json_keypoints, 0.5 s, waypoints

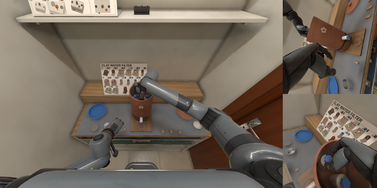R 572 43 333, -27 18 -95, 87 47 -16, 12, tips 16 23 124, 25 60 127, 6 44 75, -13 40 66. L 365 165 252, 34 30 -89, -81 58 -12, 20, tips 17 -21 124, 26 -72 125, 6 -44 74, -13 -40 66. Base. Head 0 50. Camera 128 1 875, 64 0 -77, 0 -100 0
{"right": {"points": [604.7, 21.3, 446.8, 558.1, 35.2, 335.9, 586.3, 50.3, 330.7], "thumb": [15.9, 23.1, 123.7], "index": [24.6, 60.4, 127.2], "middle": [5.6, 43.9, 74.9], "ring": [-13.1, 40.0, 66.2]}, "left": {"points": [324.1, 128.8, 359.1, 348.9, 176.8, 250.1, 381.4, 153.7, 254.7], "thumb": [16.9, -21.1, 123.7], "index": [25.8, -71.7, 125.5], "middle": [5.6, -43.8, 74.4], "ring": [-13.1, -40.3, 66.3]}, "base": [0.0, 0.0, 0.000], "head": [0.000, 0.873]}

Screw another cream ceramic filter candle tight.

{"right": {"points": [592.6, 8.0, 444.2, 559.3, 38.0, 332.5, 578.8, 40.6, 329.1], "thumb": [18.0, 40.8, 119.5], "index": [22.6, 39.9, 117.8], "middle": [5.6, 44.0, 69.8], "ring": [-13.1, 40.1, 61.5]}, "left": {"points": [324.0, 128.1, 359.3, 348.8, 176.2, 250.3, 381.4, 153.0, 254.9], "thumb": [16.7, -20.5, 123.7], "index": [26.2, -72.4, 125.5], "middle": [5.6, -43.9, 74.4], "ring": [-13.4, -41.0, 65.6]}, "head": [0.003, 0.872]}
